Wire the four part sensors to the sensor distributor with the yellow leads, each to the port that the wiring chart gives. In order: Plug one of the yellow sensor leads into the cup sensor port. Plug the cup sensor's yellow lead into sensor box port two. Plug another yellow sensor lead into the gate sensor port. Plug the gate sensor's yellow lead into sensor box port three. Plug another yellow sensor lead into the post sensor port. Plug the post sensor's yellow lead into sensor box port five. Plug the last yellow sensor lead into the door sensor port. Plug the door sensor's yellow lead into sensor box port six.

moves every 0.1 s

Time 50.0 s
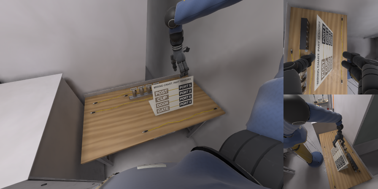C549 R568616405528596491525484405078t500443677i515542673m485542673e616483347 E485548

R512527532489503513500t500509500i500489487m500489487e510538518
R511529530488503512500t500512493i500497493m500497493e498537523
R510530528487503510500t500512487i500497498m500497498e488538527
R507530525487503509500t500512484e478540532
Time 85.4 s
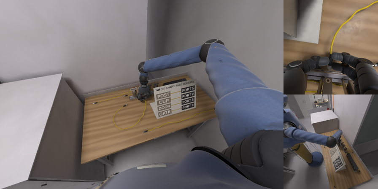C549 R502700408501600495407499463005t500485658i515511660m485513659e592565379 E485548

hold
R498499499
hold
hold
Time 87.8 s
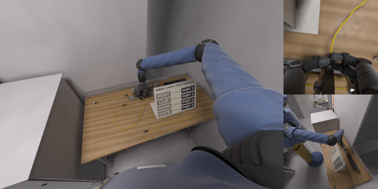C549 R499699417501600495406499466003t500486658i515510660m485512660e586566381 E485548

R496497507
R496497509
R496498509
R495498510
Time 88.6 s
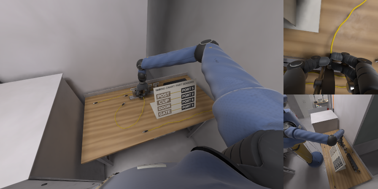C549 R499699419500600496406499465003t500486658i515510660m485512659e587566381 E485548

hold
hold
hold
R498498499500501499500
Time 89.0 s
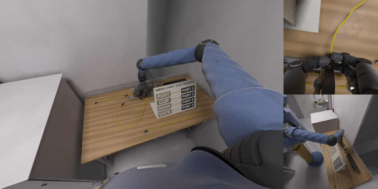C549 R499699418500600496406499465003t500486659i515510660m485512659e587566381 E485548

R498498498
R499498497
R499498496t500514491i500488493
hold
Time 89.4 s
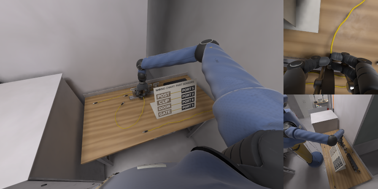C549 R499699418501600496406499465003t500485659i515510660m485512660e587566380 E485548

hold
R499498498500500500500
hold
hold
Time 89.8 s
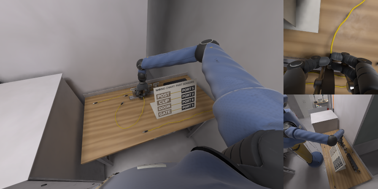C549 R499699418500600496406499465003t500485659i515510660m485512659e587566380 E485548

hold
R499498499
hold
hold
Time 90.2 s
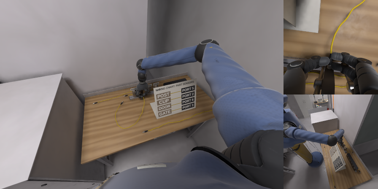C549 R499699418501600496406499465003t500485659i515510660m485512659e587566380 E485548

hold
Rt500511493i500491495m500491496
Rt500504498i500497498m500497499
Rt500499500i500501500m500501500
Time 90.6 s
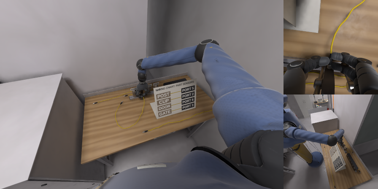C549 R499699418501600496406499465004t500485659i515510661m485512660e587566380 E485548

Rt500498500i500502500m500502500
Rt500496500i500504500m500503500
Rt500496500i500505500m500504500
Rt500493500i500509500m500509500
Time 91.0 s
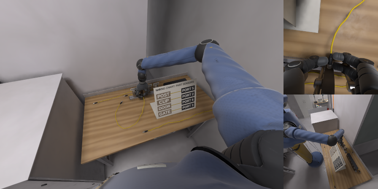C549 R499699418500600496406499465012t500481659i515515660m485516660e587566380 E485548

Rt500495500m500510500
Rt500498500m500509500
hold
hold
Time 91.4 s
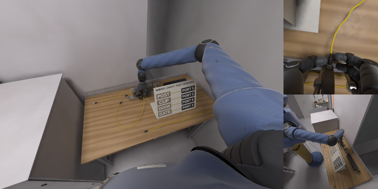C549 R499699418501600496406499465024t500477659i515521661m485525660e587566380 E485548

Rm500501500
R500499499m500499500
hold
Rm500498500
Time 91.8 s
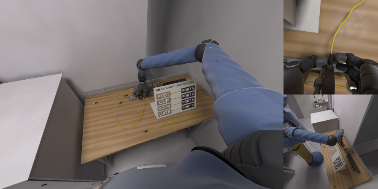C549 R499699418501600496406499465023t500477659i515521661m485525660e587566380 E485548

Rm500498500
Rm500497500
hold
Rm500498500
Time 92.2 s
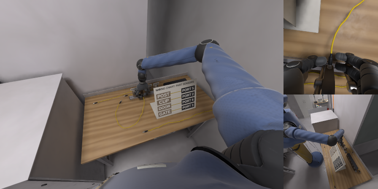C549 R499699418501600496406499465022t500477659i515521661m485523660e587566380 E485548

hold
Rm500499500
hold
R499498498t500499500i500502500m500501500
R500487496
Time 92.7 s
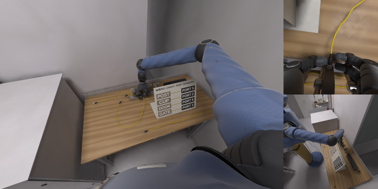C549 R499698418501600496406499465023t500477659i515522661m485522660e587566380 E485548

R501474493
R501466490501501500500
R500465486502502500500
R493471480505504502500
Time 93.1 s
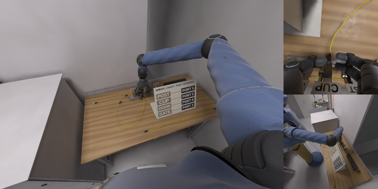C549 R499685413500600499405500468024t500477659i515523661m485523660e592560379 E485548

R486479474508508504500e514493496
R480487469510511505500
R475492468511512506500
R471495470510514507500
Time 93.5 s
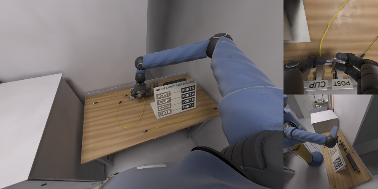C549 R490680401493599515401496484024t500477659i515523661m485523660e597558378 E485548

R467497473508515508500e491509503
R461498481505516507500
R455499490501517506500
R452501501496517504500
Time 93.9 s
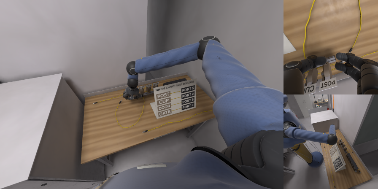C549 R472680395489597522401487509024t500476659i515523661m485523660e586562381 E485548

R451502511492516501500e449509509
R452503520489515498500e442506508
R454506524488514496500e438506506
R460513522490512495500e435498504
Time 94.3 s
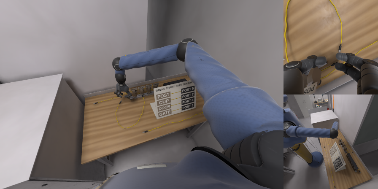C549 R452683404496600507406494533024t500477659i515523661m485523660e561565385 E485548

R465519519492510496500e439500501
R476522514495507497500e458510497
R488525507497504499500e475518497
R496518501
